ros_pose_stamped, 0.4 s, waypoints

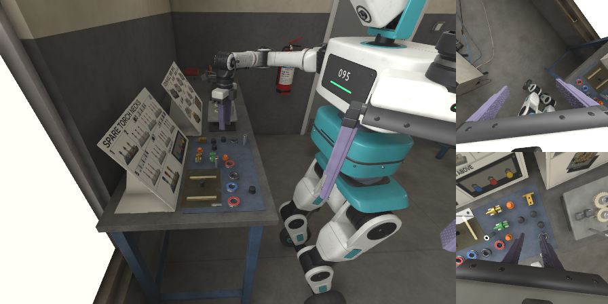R 441 -268 113, 0 0 -100, -56 -83 0, 42. L 306 378 323, 0 0 -100, 76 -65 0, 128. Base. Camera 532 523 542, -11 -80 -59, -99 13 1
right_pose: {position: {x: 0.4406, y: -0.2675, z: 0.1127}, orientation: {x: 0.957, y: -0.290, z: 0.001, w: 0.000}}
right_gripper: {position: 0.0421}
left_pose: {position: {x: 0.3064, y: 0.3776, z: 0.3227}, orientation: {x: -0.909, y: -0.417, z: -0.001, w: 0.001}}
left_gripper: {position: 0.1280}
base: {forward: 0.0000, left: 0.0000, turn_left: 0.000}

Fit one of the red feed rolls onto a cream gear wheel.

right_pose: {position: {x: 0.4402, y: -0.1742, z: 0.0978}, orientation: {x: 0.928, y: -0.373, z: 0.002, w: 0.001}}
right_gripper: {position: 0.0451}
left_pose: {position: {x: 0.3063, y: 0.3776, z: 0.3227}, orientation: {x: -0.909, y: -0.417, z: -0.001, w: 0.001}}
